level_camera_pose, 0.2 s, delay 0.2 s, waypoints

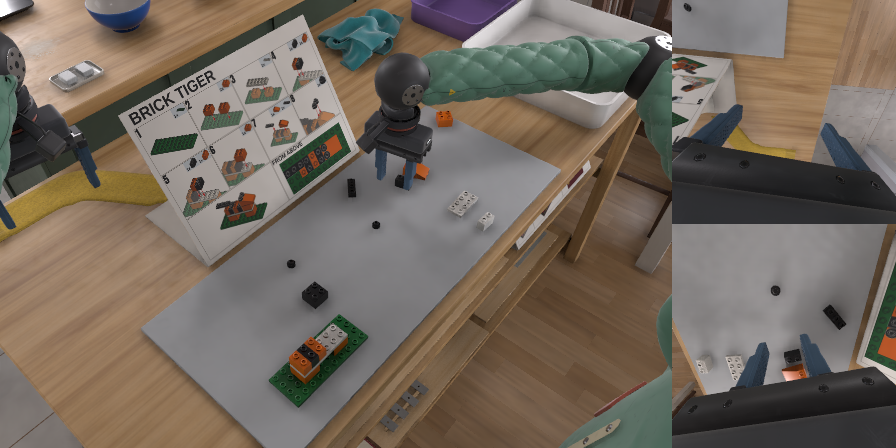R 96 747 798, 0 100 0, -87 0 50, 44. L -402 563 569, 0 100 0, -76 0 -64, 110. Camera 829, -1 74 67, 100 2 0
R524687449500600500413500550044 L400641392500600500424500436110

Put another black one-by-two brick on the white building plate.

R530692463500600500413500550044
